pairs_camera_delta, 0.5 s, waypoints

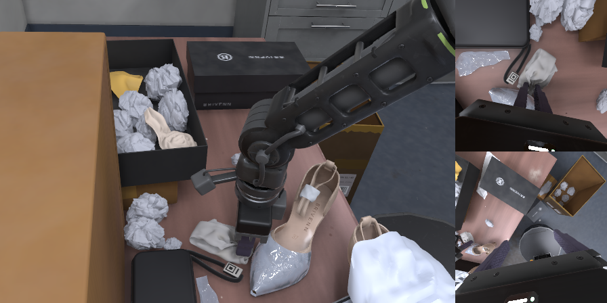R 277 -381 809, -10 74 66, 57 -51 65, 110. L 28 153 709, -9 67 74, 9 -73 68, 17. Camera 600, 10 -74 -66

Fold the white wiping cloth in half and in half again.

R: position x=+0 y=+0 z=+0 rotation rx=+0.0 ry=-0.1 rz=+0.1 | L: position x=+0 y=+2 z=-1 rotation rx=+1.9 ry=+0.3 rz=-0.1 grip=-16
